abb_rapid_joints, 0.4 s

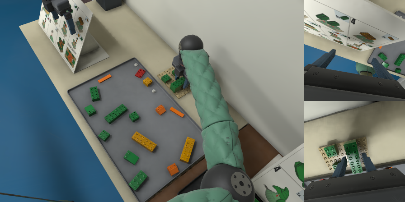R joints 74 16 -82 70 -106 87 -119, 922 17 822, 0 0 -100, -15 -99 0, 46. L joints 67 73 -63 114 85 -97 40, 671 465 996, 0 0 -100, 0 -100 0, 110. Torso joints 665. Camera 383 -284 1594, 41 35 -84, 71 -70 5
T_ROB_R: MoveAbsJ [73.8,16.5,-82.3,69.7,-105.9,86.6,-118.8], vmax, fine, tool0;
T_ROB_R: g_MoveTo 46.3;
T_ROB_L: MoveAbsJ [67.2,72.7,-63.5,114.1,85.5,-96.7,39.6], vmax, fine, tool0;
T_ROB_L: g_MoveTo 110.0;
Set_torso [665.3];

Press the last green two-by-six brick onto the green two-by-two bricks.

T_ROB_R: MoveAbsJ [75.0,16.9,-81.9,71.1,-105.1,88.0,-118.0], vmax, fine, tool0;
